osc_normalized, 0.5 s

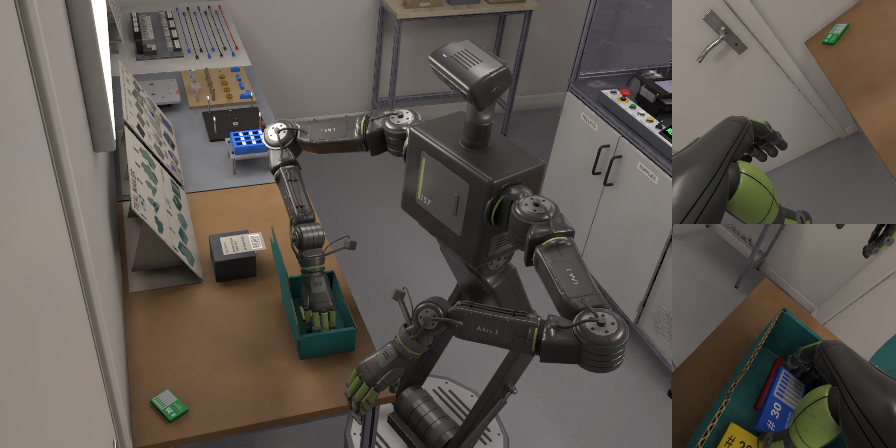R 358 -78 29, 0 0 -100, 31 95 0, 73, tips 15 6 125, 21 94 126, 3 94 125, -12 94 121, -28 92 108. L 449 243 152, -2 0 -100, -98 18 2, 72, tips 15 -3 125, 21 -90 125, 4 -90 125, -12 -91 122, -27 -93 108. Base. Camera 1071 961 1278, -46 -65 -60, -83 55 4

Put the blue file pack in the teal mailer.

[0.001, 0.000, -0.004, 0.000, 0.000, 0.000, -0.72, 0.000, -0.067, 0.000, 0.001, 0.033, 0.001, 0.000, 0.047, 0.000, 0.000, 0.040, -0.001, 0.000, 0.025, -0.013, 0.000, 0.000, 0.000, 0.000, 0.000, 0.000, -0.50, 0.000, 0.000, 0.000, 0.000, 0.000, 0.000, 0.000, 0.000, 0.000, 0.000, 0.000, 0.000, 0.000, 0.000, 0.000, 0.000, 0.000, 0.000]
